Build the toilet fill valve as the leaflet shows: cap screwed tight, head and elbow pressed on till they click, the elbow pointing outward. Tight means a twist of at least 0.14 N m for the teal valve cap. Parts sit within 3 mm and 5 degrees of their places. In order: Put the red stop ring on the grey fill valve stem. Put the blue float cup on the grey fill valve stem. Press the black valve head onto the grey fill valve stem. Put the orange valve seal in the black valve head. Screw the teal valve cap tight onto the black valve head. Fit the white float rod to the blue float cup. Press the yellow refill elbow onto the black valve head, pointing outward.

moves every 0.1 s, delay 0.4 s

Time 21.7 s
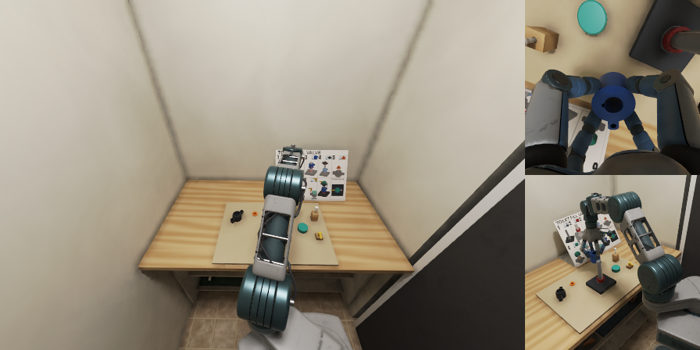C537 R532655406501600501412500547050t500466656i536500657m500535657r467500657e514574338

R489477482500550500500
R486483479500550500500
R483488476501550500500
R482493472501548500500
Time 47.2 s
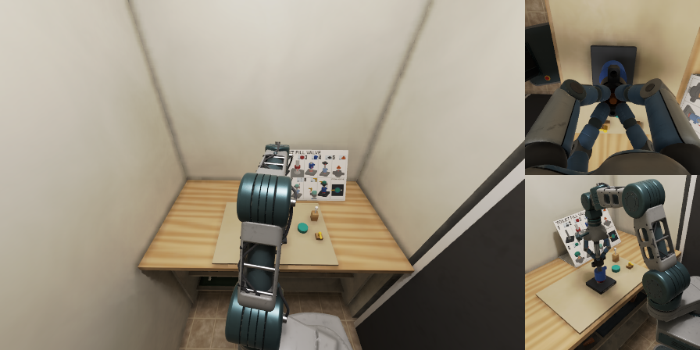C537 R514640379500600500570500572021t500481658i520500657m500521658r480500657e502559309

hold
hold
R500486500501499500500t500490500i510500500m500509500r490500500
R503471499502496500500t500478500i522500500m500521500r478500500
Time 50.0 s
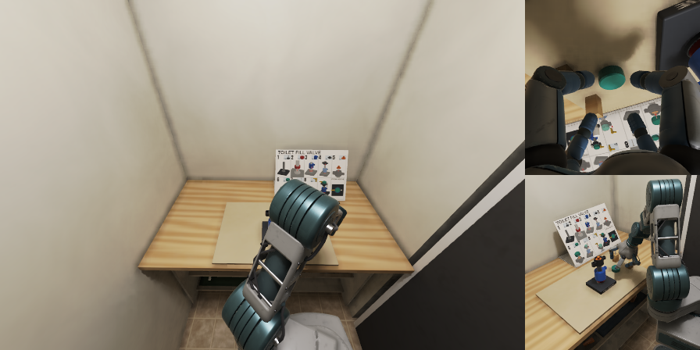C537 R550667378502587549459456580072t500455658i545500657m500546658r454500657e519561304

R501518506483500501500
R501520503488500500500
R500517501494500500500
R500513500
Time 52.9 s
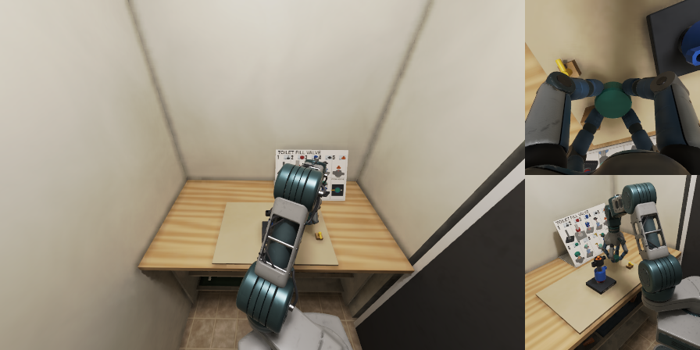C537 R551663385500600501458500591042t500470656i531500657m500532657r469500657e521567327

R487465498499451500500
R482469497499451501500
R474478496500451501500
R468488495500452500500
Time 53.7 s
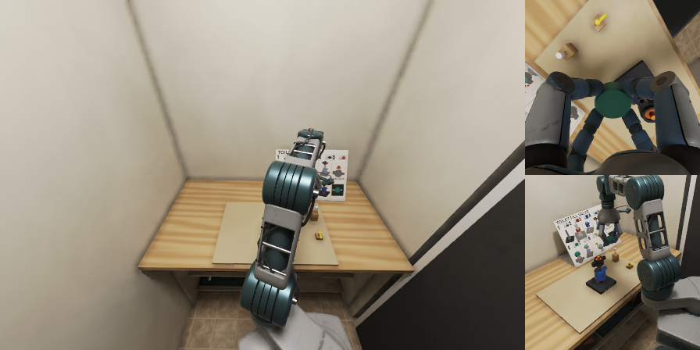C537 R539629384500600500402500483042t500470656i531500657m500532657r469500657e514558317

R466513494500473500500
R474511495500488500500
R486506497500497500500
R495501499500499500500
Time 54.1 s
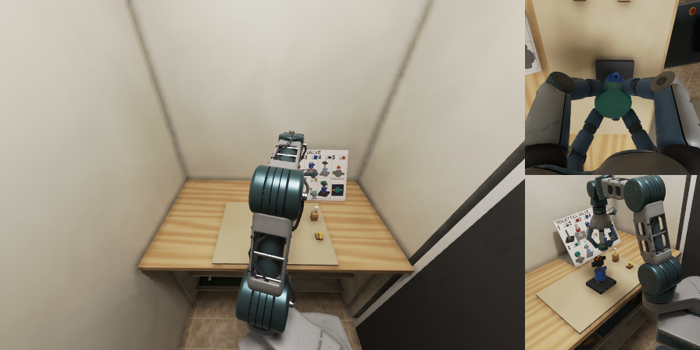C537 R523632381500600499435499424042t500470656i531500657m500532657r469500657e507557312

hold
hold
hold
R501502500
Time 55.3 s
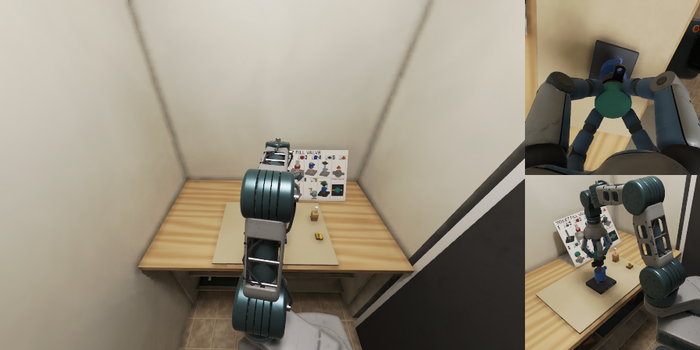C537 R514638379500600499450499413042t500470656i531500657m500532657r469500657e503557311

R500504500
R501503500
R500500500
hold
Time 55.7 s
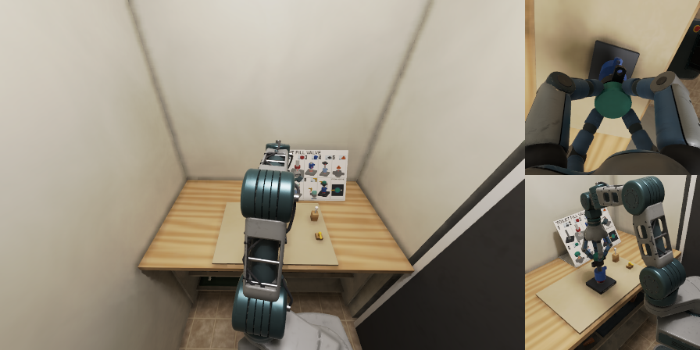C537 R514640379500600499450499413042t500470656i531500657m500532657r469500657e503558311

hold
hold
hold
hold
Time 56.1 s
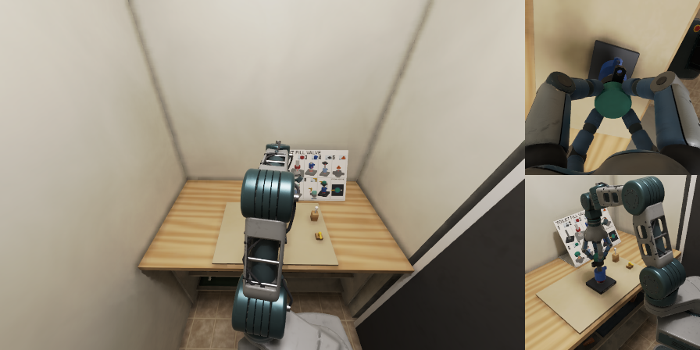C537 R514641379500600499450499413042t500470656i531500657m500532657r469500657e503558311

R501500501500513500500
R501501501500528500500
R501501500501541499500
R501502500501549499500t500522490i465501481m500463479r535501481
R501502500500553499500
R501502501500554499500
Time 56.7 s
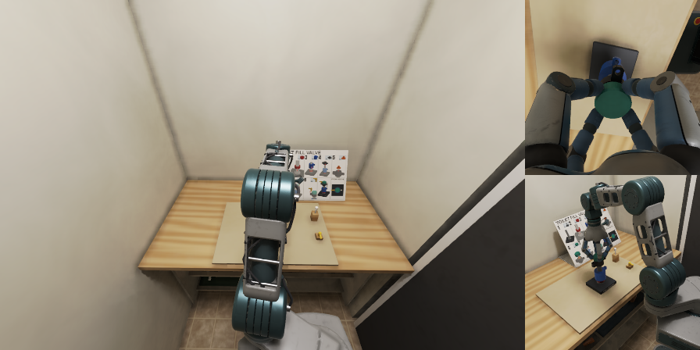C537 R514641379500600499439499421042t500470656i531500657m500532657r469500657e503558311

R501502501500554499500
R501502500500553500500i465501481r534501481
R501502500500553500500i465501481r534501481
R501502500500554499500i465501481r535501481
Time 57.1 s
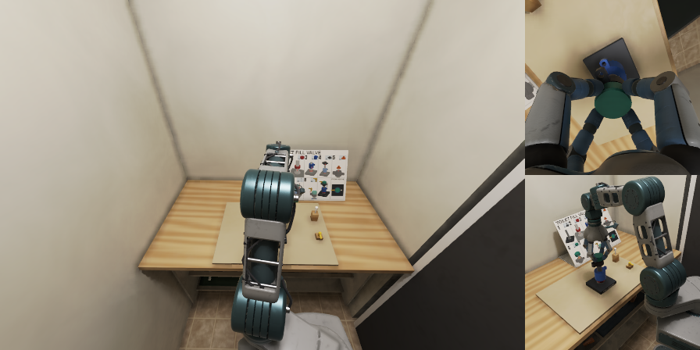C537 R514641379500600499402500481042t500470656i531500657m500532657r469500657e503558311

R500502501500554499500i465501481r534501481e497504500
R500502501500554499500i465501481r534501481
R501502500500554499500i465501481r534501481
R501502501500553500500i465501481r535501481
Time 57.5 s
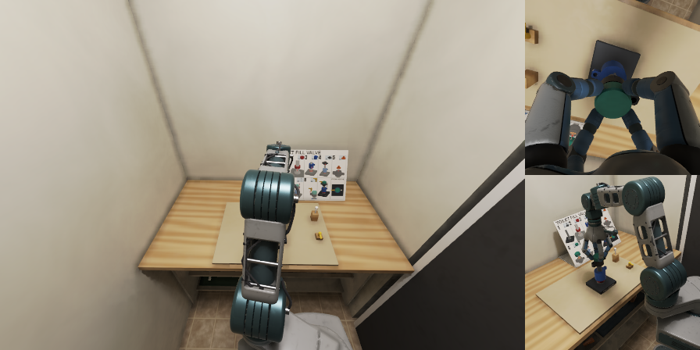C537 R514641379500600499418500557042t500470656i531500657m500532657r469500657e503558311

R501502501500553500500i465501481r534501481
R501502501500554499500i465501481r534501481
R500502501500554499500i465501481r534501481
R501502500500553500500i465501481r535501481
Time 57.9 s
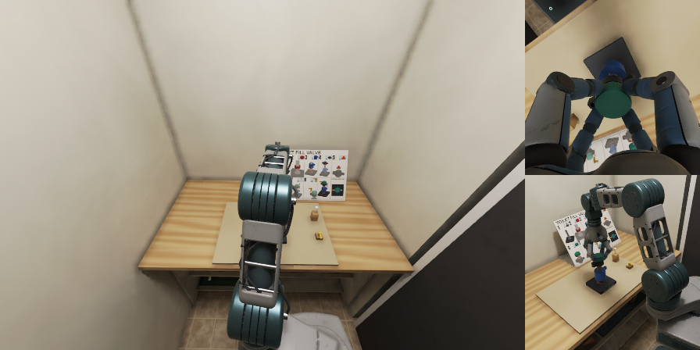C537 R514641379500600499474501597042t500470657i531500657m500532657r469500657e502559310

R501502501500553500500i465501481r535501481
R501502501500554500500i465501481r534501481e499505501
R501502501500554499500i465501481r535501481
R501502500500553499500i465501481r535501481
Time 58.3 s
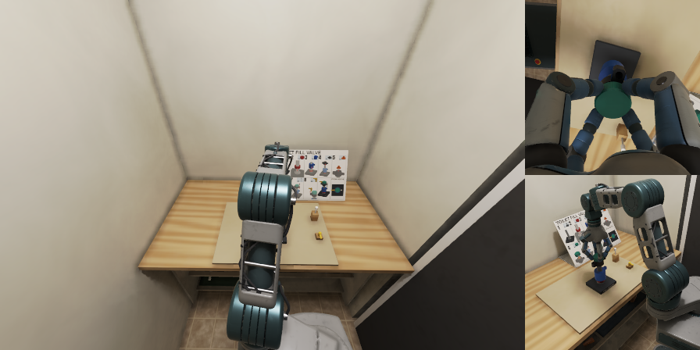C537 R514641379501600499560500580042t500470657i531500657m500532657r469500657e502559310

R501502501500553500500i465501481r535501481
R501502500500554500500i465501481r535501481
R501502500500554499500i465501481r535501481
R501502501500553499500i465501481r535501481
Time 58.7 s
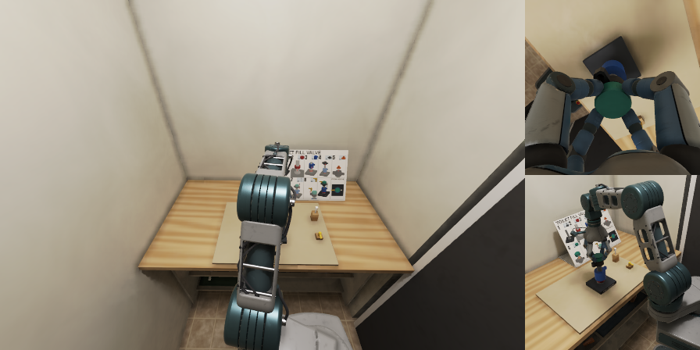C537 R514641379501600499599499513042t500470656i531500657m500532657r469500657e502560311

R501502500501553500500i465501481r535501481
R501502500501552500500i465501481r535501481
R501502500500547499500i465501481r535501481
R501502501500539499500i465501481r535501481
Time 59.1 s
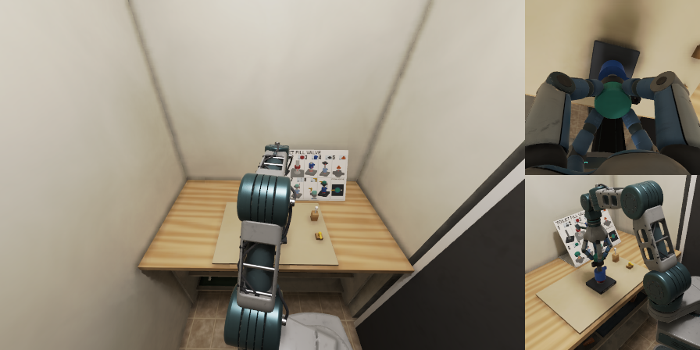C537 R514641379501600499579499438042t500470656i531500657m500532657r469500657e502560311

R501502501500522500500t500522490i465501481r535501481
R500502500500508500500i465501481r535501481
R500502500500501500500i465501481r535501481
Ri465501481r535501481
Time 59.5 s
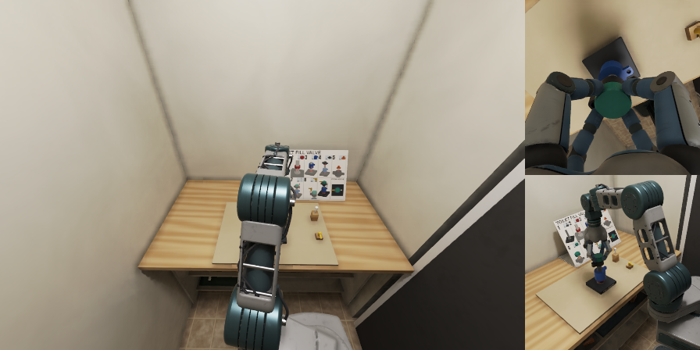C537 R514641379501600499518499402042t500470656i531500657m500532657r469500657e502560311

Ri465501481r535501481
R500500500500500500500i465502481r535502481
Ri465502481r535502481
Ri465502481r535502481
Ri465502481r535502481
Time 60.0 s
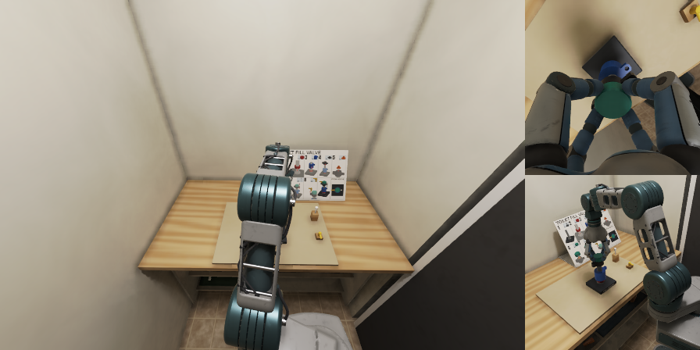C537 R514641379500600499504499400042t500470656i531500657m500532657r469500657e502560311

Rt500519492i469501485m500468483r530501485
R500501500500499500500t500508497i487501495m500486494r513501495
R500502500500498500500t500499500i501500500m500501500r499500500
R500502500500497500500t500497500i503500500m500503500r497500500
R500502500500496500500t500496500i504500500m500504500r496500500
R500501500500487500500t500492500i508500500m500507500r492500500
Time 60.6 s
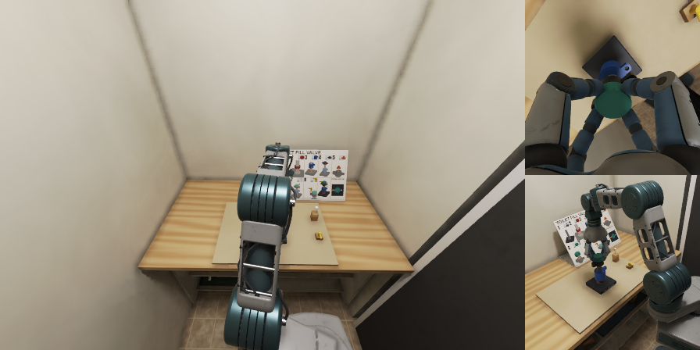C537 R514641379500600499504499400042t500470657i531500657m500532657r469500657e502560311

R501500500500475500500t500492500m500507500
R501499500500462500500i505500500m500504500
R500499500500452500500
R500500500500448501500
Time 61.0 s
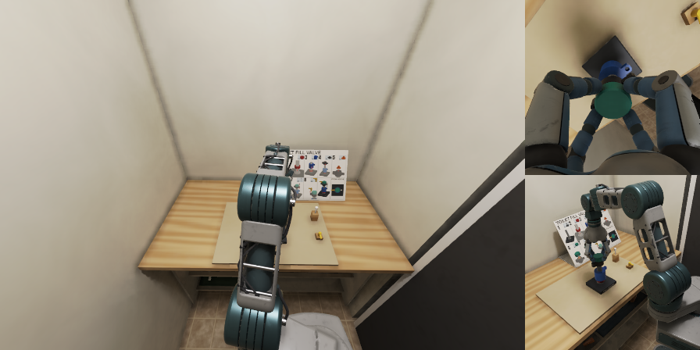C537 R514641379500600499508499400049t500467657i534500657m500535657r466500657e502560311

R500500500499447501500
R501500500500447500500
R500500500500446500500
R500500499500446501500
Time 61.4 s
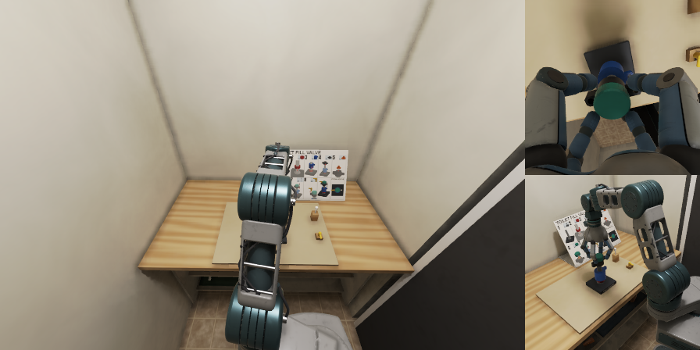C537 R514641379501600499557499418062t500459657i541500657m500541657r459500657e502560310

R500500500499446501500e499502500
R500500501500447500500
R499500500500447500500
R500500500500447500500
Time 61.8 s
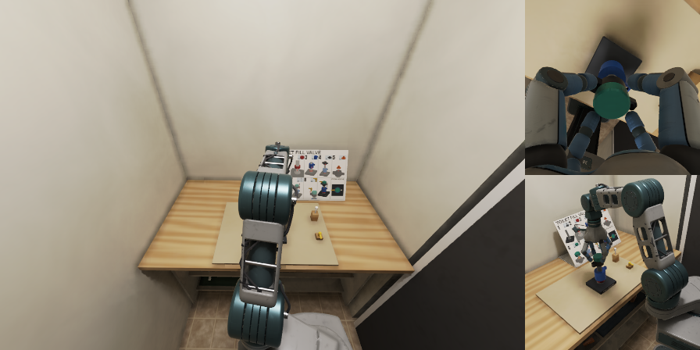C537 R514641379501600499599499484063t500459657i541500657m500541657r459500657e503559311

R501500500499446501500
R500500500499446501500
R500500500500447500500
R500500500500447500500
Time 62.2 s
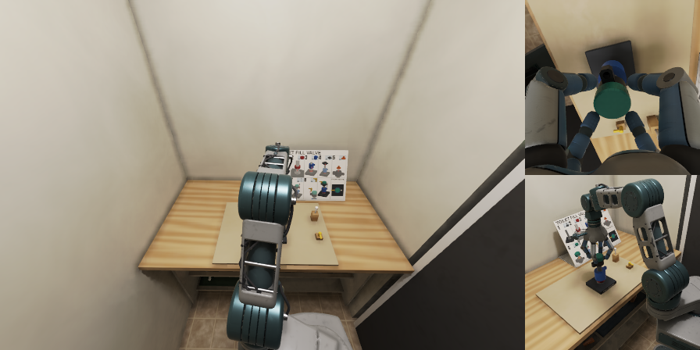C537 R514642379500600499580500560063t500459657i541500657m500541657r459500657e503559311

R500500500500446500500
R500500500500446501500
R500500500499447501500
R500499500500452500500e499502500
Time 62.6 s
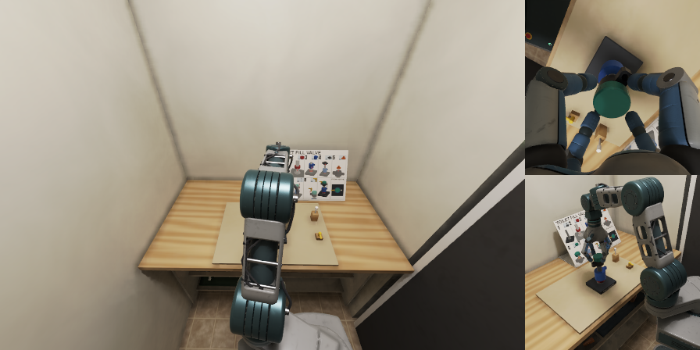C537 R514642379500600499513501599063t500459657i541500657m500541657r459500657e503558311

R500500500500460500500
R500500499500475500500
R501500500500490500500
hold
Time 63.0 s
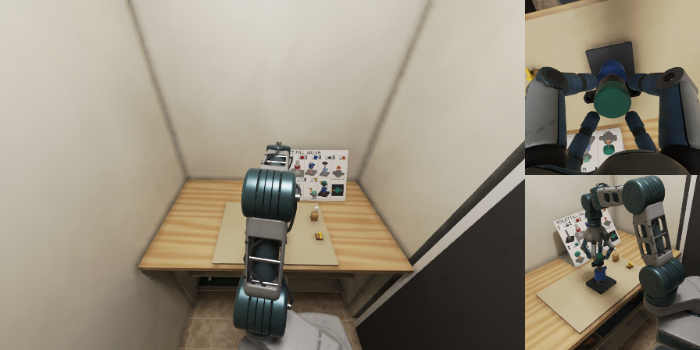C537 R514641379500600499437501578063t500459657i541500657m500541657r459500657e504557311

Rt500502500i497500500m500497500r502500500
Rt500503500i496500500m500495500r504500500
hold
Rt500503500i496500500m500496500r504500500
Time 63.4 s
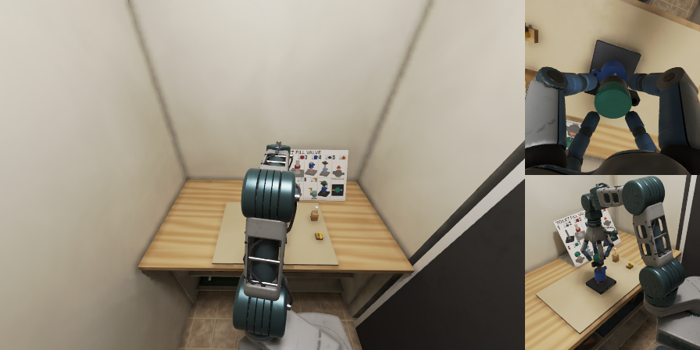C537 R514641379500600499412500548063t500459657i541500657m500541657r459500657e504557311

Rt500503501i496500501m500496501r504500501
Rt500503501m500496501
Rt500504500i496500500m500495500r504500500
Rt500505500i498500500m500494500r505500500
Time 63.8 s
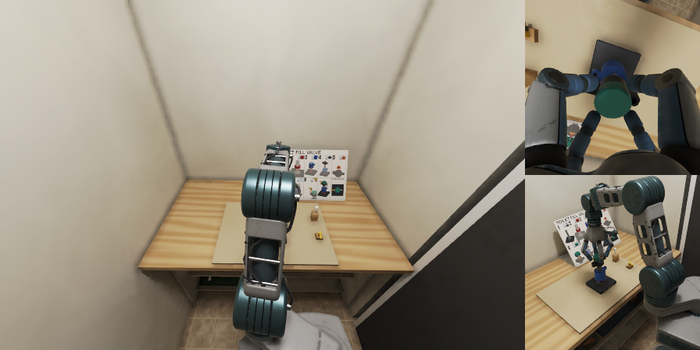C537 R514641379500600499412500547056t500462657i538500657m500537657r462500657e504557311

Rt500505500i499500500m500499499r505500500
Rt500502499i496500498m500495498r503500499
Rt500511496i480500493m500480492r517500493
Rt500519491i467500485m500466484r530500485
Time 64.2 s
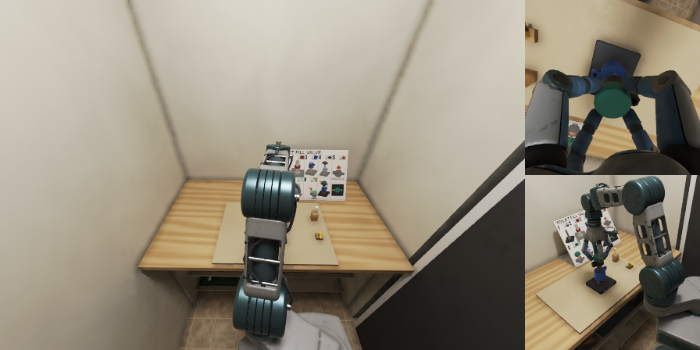C537 R514641379500600499412500547049t500465658i534500658m500533658r466500658e504557311

Rt500524488i462500479m500461478r536500479
Ri463500480r535500480
hold
hold
Rt500522490
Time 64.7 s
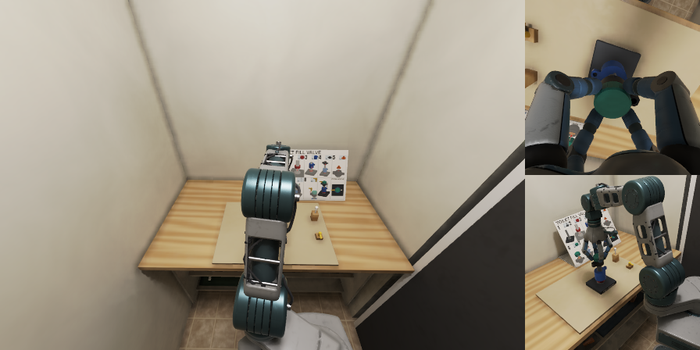C537 R514641379500600499412500547044t500468657i532500657m500531658r469500657e504557311

hold
R501499500
R501498500
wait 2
R501499500500513499500
R501499500500526499500
R501500500500537499500
R501500500500545500500
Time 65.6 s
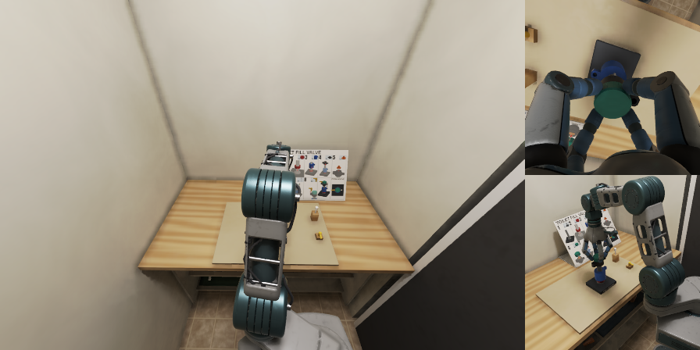C537 R514641379500600499412500547043t500469656i532500657m500531658r469500657e504557311

R501500500500549500500
R501500500500550499500
R501500500500550499500
R501500499500550499500
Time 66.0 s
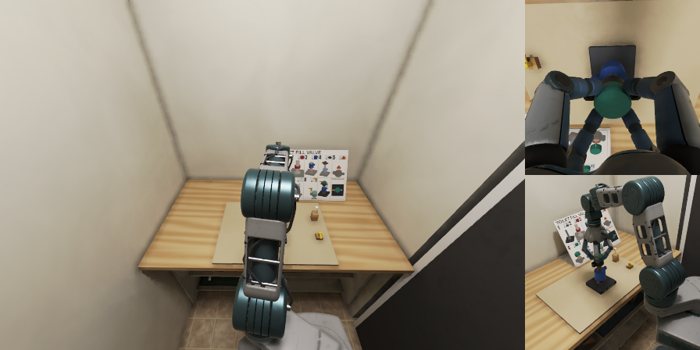C537 R514641379500600499439501579043t500469656i532500657m500531657r469500657e504558311

R501500499500550499500
R501500499500550500500
R501500499500550500500
R501500499500550499500
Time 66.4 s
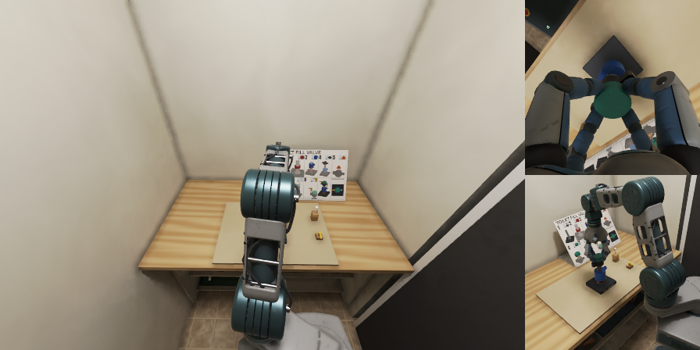C537 R515642379500600499499501600043t500469656i532500657m500531657r469500657e503558311

R501500499500550499500e497504500
R501500499500550500500
R501500499500550500500
R500500500500549499500
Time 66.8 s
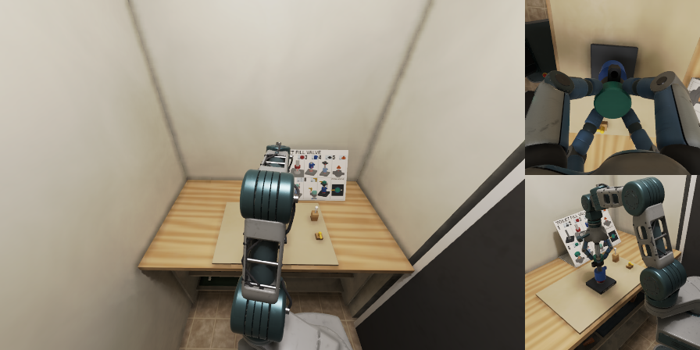C537 R514642379500600499573500568043t500469656i532500657m500531657r469500657e503558311

R500500500500549499500
R500500500500549500500
R500500500500543500500
R500500500500535499500
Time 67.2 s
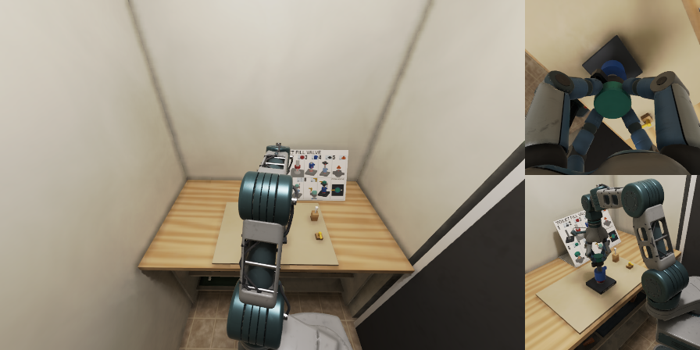C537 R514642379500600499599500510043t500469656i532500657m500531657r469500657e503559310

R500500500500521499500
hold
hold
hold
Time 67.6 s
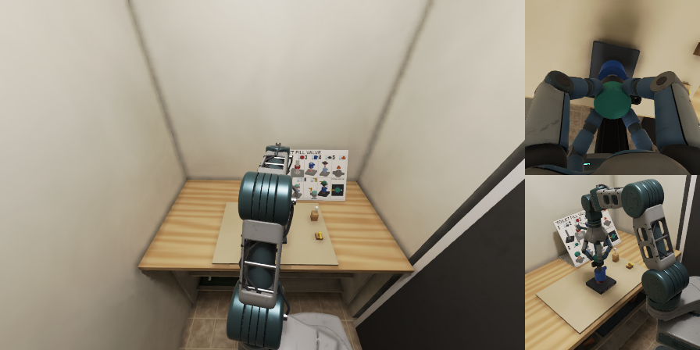C537 R514642379500600499579499439043t500469656i532500657m500531657r469500657e502559311

hold
Ri463501480r535501481
R500501500i463501480r535501481
Ri463501480r535501481
Ri464501479m501462478r535501480
Ri463501479m501462478r535501480
